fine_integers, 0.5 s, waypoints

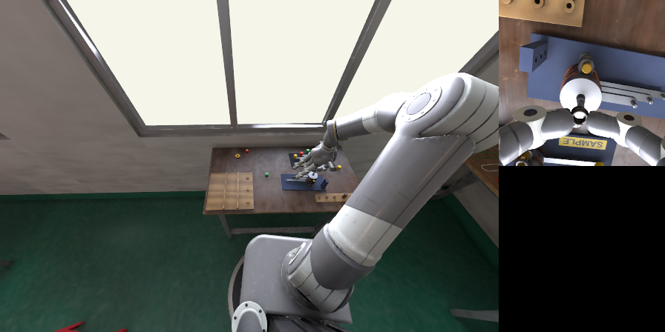R 542 -130 879, 0 0 -100, -19 98 0, 10, tips 0 -20 158, 30 106 172, 0 14 160, -30 100 174. Base. Camera 13 164 1596, 59 6 -81, 10 -100 0
54248,-12985,87920,-3058,31257,-10,1015,0,-1956,15802,3034,10576,17167,0,1389,15992,-3034,10033,17394,0,0,0

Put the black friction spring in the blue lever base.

54280,-12887,86770,-3065,31258,-13,0,0,-1684,15625,3034,11143,16761,0,976,15761,-3034,10025,17401,17,-2,-3
